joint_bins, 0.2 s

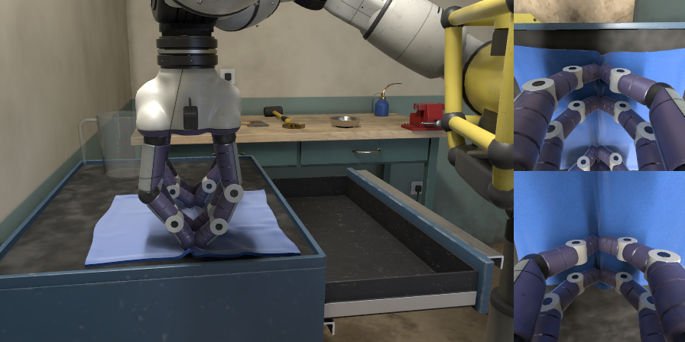R joints 120 -2 -114 78 126 -75 51, 663 114 984, 0 0 -100, 95 30 0, 0, tips 29 -10 232, 29 9 231, -29 9 232, -29 -9 232. L joints 127 43 -120 113 -66 78 77, 607 299 987, 0 0 -100, 96 30 0, 0, tips 29 9 235, 29 -10 235, -29 -9 235, -29 10 235. Torso joints 571. Camera 404 945 1242, 16 -96 -24, -99 -16 0

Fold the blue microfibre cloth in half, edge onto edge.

129 129 130 127 129 125 127 0 128 104 136 128 158 140 128 158 140 128 98 140 130 128 129 127 130 130 128 0 128 156 137 128 93 143 128 93 143 128 162 142 128
